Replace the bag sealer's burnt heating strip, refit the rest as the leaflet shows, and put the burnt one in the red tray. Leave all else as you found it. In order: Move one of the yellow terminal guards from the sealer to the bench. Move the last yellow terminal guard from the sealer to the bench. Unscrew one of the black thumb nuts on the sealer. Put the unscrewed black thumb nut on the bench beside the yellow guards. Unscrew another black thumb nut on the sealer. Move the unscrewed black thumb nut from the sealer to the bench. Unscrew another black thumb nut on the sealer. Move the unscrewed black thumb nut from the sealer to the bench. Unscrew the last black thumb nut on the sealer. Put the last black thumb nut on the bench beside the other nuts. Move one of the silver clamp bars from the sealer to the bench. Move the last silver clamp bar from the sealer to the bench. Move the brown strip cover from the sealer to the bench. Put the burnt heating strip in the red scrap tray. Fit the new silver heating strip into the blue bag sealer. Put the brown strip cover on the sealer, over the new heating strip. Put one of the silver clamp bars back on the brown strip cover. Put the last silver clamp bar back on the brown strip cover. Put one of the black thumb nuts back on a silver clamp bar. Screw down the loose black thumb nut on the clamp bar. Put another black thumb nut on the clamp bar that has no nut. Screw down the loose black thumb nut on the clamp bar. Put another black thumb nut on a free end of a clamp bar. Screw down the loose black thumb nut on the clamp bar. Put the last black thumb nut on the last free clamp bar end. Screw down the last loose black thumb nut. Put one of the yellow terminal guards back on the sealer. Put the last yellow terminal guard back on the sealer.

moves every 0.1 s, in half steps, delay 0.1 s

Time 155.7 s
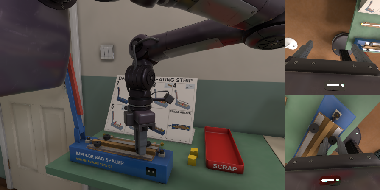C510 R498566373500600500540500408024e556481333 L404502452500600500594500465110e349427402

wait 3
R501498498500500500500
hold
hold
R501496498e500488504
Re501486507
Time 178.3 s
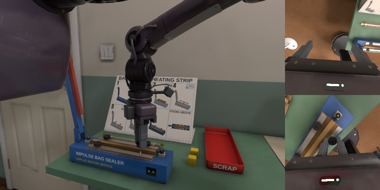C510 R498562374500600500539500408024e554458340 L404502452500600500594500465110e349427401

R509494504500530500500
R511492505500534500500
R510490507500534500500
R510490507500536500500
R511492505500536500500
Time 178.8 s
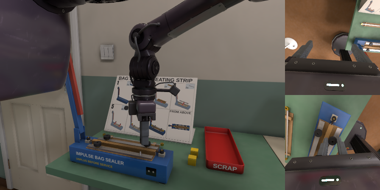C510 R501560376500600500512500401024e556459338 L404502452500600500594500465110e349427401

R513494506500536500500
R513498509500536500500e501498498
R515500510500536500500e500498500
R516498512500536500500
R515498510500536500500
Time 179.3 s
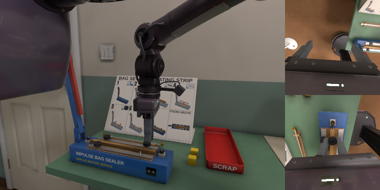C510 R505559379500600500473500404024e556459336 L404502452500600500594500465110e349427401

R515500510501536498500
R517500511501536498500
R514498512500536500500
R514498512502536501500
R515498510502536501500
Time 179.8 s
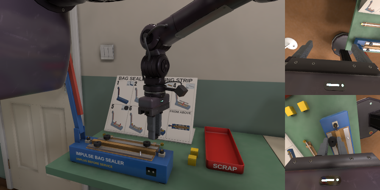C510 R509559383500600500441500419024e557460335 L404502452500600500594500465110e349427401

R515498510500536500500
R515498510500536500500
R515498510500536500500
R515498510500536500500e497496505
R515500510501536498500
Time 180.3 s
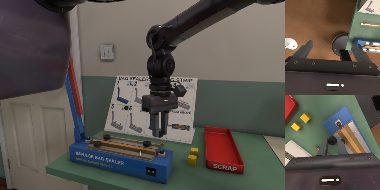C510 R514559386500600500417500445024e558461333 L404502452500600500594500465110e349427401

R516500512501536498500
R514500512500536500500
R514498512500536500500
R515498510500536500500
R515498510500536500500
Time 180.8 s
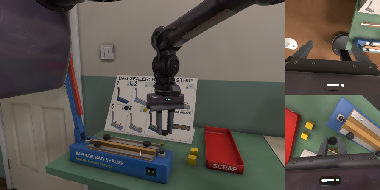C510 R518559390500600500403500477024e557461334 L404502452500600500594500465110e349427401

R515500510500536500500
R515502510500536500500
R513504509501534498500
R513506509501536498500
R513504509502536501500
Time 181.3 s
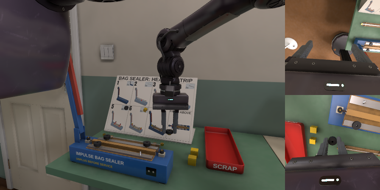C510 R523560393501600500401501512024e557463334 L404502452500600500594500465110e349427401

R514502512502536501500
R515502510500536500500
R513504509500536500500e495500511
R513504509500536500500 Le508500502
R513502509500536500500
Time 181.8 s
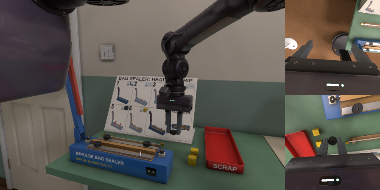C510 R527561396500600500411500546024e557464335 L404502452500600500594500465110e349428401

R513504509500534500500
R513506509500534500500
R513502511501536498500
R513504509501536498500
R513504509500536500500
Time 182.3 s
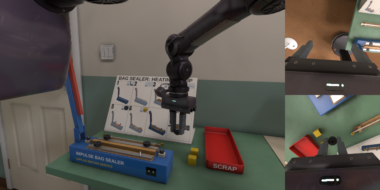C510 R531562400500600500432500574024e557465336 L404502452500600500594500465110e349427401

R513502509500536500500
R513504509500536500500
R512506508500536500500
R508508506500536500500
R507512504501536498500
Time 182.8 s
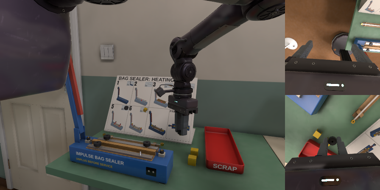C510 R535564403500600499462501593024e556467338 L404502452500600500594500465110e349427401

R504514502501536498500
R504514502502536501500
R504514502502536501500
R505514503500536500500
R505514503500536500500
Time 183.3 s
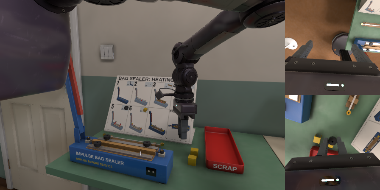C510 R536569404500600500497500600024e556471338 L404502452500600500594500465110e349427401

R504514500500536500500
R504514500500536500500
R504514502500534500500
R502520501500526500500
R501528498500516500500
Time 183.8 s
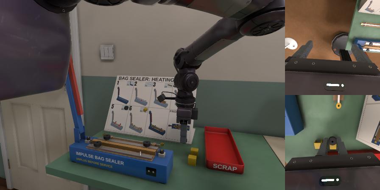C510 R538573405500600500528500596024e555474339 L404502452500600500594500465110e349427401

R501534498501508498500e492510512
R501534498
R498526499
R497516496
R499506497
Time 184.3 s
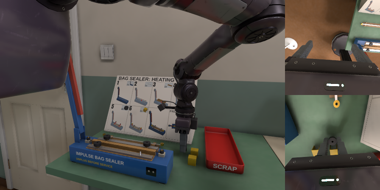C510 R538582405500600499536500593024e554478341 L404502452500600500594500465110e349427401

hold
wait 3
R498500499
R500502500
R500502500
R498502499
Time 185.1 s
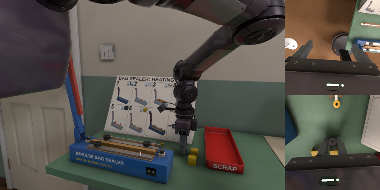C510 R538583405500600500536500593024e553478341 L404502452500600500594500465110e349427401

R499502497
R499502497
R499502497502500501500
hold
R500500500
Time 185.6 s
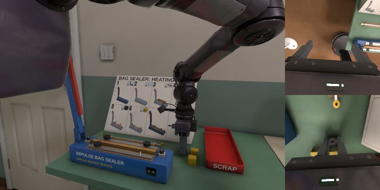C510 R538584405500600500536500593024e553479341 L404502452500600500594500465110e349427401

R500502500
R498502499
R498502499
R499498497
hold
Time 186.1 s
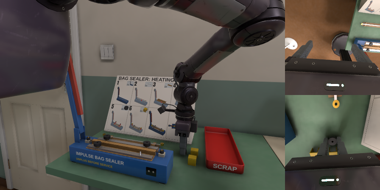C510 R538584405500600500536500593024e553479342 L404502452500600500594500465110e349427401

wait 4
R498498499500500500515
R498498499500500500509
hold
hold
hold
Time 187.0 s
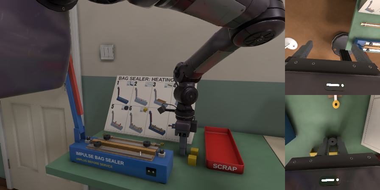C510 R538584405500600500536500593025e553479342 L404502452500600500594500465110e349427401

hold
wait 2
R501492498
R499486497
R499474497
R499462497500502500500
